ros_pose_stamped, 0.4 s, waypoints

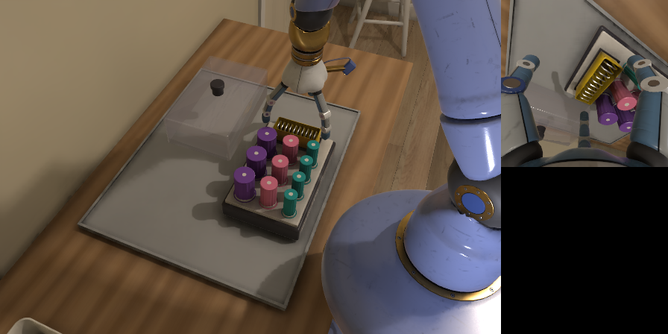R 417 -220 125, 0 -1 -100, -16 99 -1, 138, tips 0 -79 146, 66 37 147, -66 37 147. Base. Camera 144 424 780, 34 -54 -77, -85 -52 -1
pose: {position: {x: 0.4174, y: -0.2199, z: 0.1246}, orientation: {x: 0.078, y: -0.997, z: 0.007, w: 0.001}}
gripper: {position: 0.1376}
thumb: {thumb_x: 0.0000, thumb_y: -0.0786, thumb_z: 0.1463}
index: {index_x: 0.0662, index_y: 0.0375, index_z: 0.1473}
middle: {middle_x: -0.0657, middle_y: 0.0375, middle_z: 0.1473}
base: {forward: 0.0000, left: 0.0000, turn_left: 0.000}

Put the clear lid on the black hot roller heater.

pose: {position: {x: 0.4175, y: -0.2209, z: 0.1273}, orientation: {x: 0.078, y: -0.997, z: 0.006, w: 0.002}}
gripper: {position: 0.1390}
thumb: {thumb_x: 0.0000, thumb_y: -0.0786, thumb_z: 0.1461}
index: {index_x: 0.0676, index_y: 0.0390, index_z: 0.1468}
middle: {middle_x: -0.0676, middle_y: 0.0386, middle_z: 0.1469}
base: {forward: 0.0005, left: 0.0002, turn_left: 0.000}
